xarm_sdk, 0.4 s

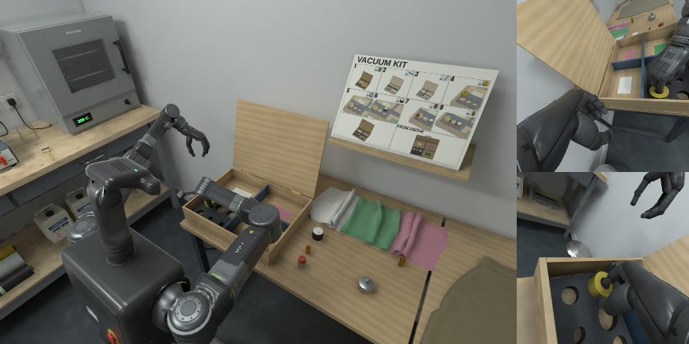R 511 195 42, 8 3 -100, 70 71 7, 1, tips 17 36 124, 18 59 126, 6 45 63, -10 43 56, -22 42 51. L 636 367 177, -15 -10 -98, -57 82 1, 31, tips 15 -23 124, 21 -70 125, 4 -70 125, -12 -70 121, -27 -72 109. Base. Camera -85 -551 903, 63 49 -60, 58 -81 -6
right.set_servo_cartesian([510.8, 195.0, 41.8, 175.8, 2.0, 135.0])
right.set_gripper_position(13)
right.move_thumb(16.8, 35.6, 124.4)
right.move_index(17.6, 58.8, 125.7)
right.move_middle(6.3, 45.2, 63.0)
right.move_ring(-10.2, 42.6, 55.7)
right.move_little(-21.9, 41.8, 50.7)
left.set_servo_cartesian([636.4, 367.1, 176.9, 179.6, -10.2, -144.9])
left.set_gripper_position(278)
left.move_thumb(15.2, -23.4, 124.0)
left.move_index(21.0, -70.0, 125.3)
left.move_middle(3.9, -69.7, 125.5)
left.move_ring(-12.4, -70.4, 121.2)
left.move_little(-27.1, -72.1, 109.5)
base.move(0.0, 0.0, 0.0)

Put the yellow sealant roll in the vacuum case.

right.set_servo_cartesian([510.3, 195.4, 36.0, 175.7, 2.0, 135.0])
right.set_gripper_position(0)
right.move_thumb(19.2, 54.7, 117.4)
right.move_index(19.6, 38.1, 116.8)
right.move_ring(-10.2, 42.7, 55.6)
right.move_little(-21.3, 41.0, 51.2)
left.set_servo_cartesian([636.4, 367.1, 176.9, 179.5, -10.2, -144.9])
left.set_gripper_position(279)
left.move_thumb(15.2, -22.8, 124.2)
left.move_index(21.0, -70.1, 125.5)
left.move_ring(-12.3, -70.8, 121.7)
left.move_little(-27.2, -72.2, 109.5)
